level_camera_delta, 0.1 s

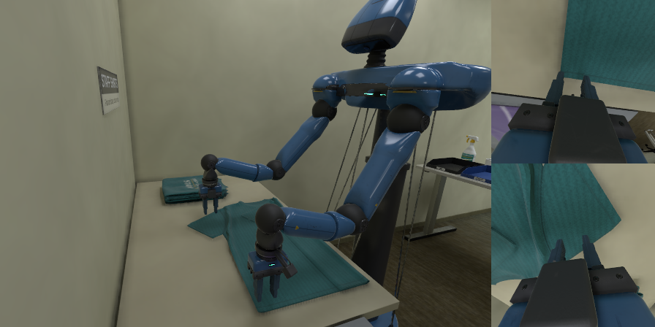R -144 515 1040, 1 100 0, -94 1 -33, 36. L 69 523 568, 0 100 0, 94 0 33, 35. Base. Camera 571, 1 27 96, 100 -3 0

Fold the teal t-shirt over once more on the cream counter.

R474507492500500500500 L501510500500499500500 B500500500
